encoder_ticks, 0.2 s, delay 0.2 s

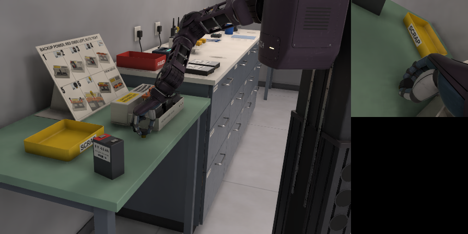R joints 60 60 -106 114 11 -49 86, 427 -206 25, 0 0 -100, 100 10 0, 19, tips 14 23 104, 20 54 105, 4 56 105, -9 36 47, -18 35 43. Torso joints 753. Base. Camera 548 866 484, -19 -92 -35, -98 19 4
2728,2731,844,3342,2178,1494,3031,19,14,23,104,20,54,105,4,56,105,-9,36,47,-18,35,43,753,0,0,2048

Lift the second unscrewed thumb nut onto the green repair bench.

2728,2730,844,3342,2178,1494,3031,6,14,22,104,20,55,105,4,57,105,-9,36,47,-18,35,43,753,0,0,2048
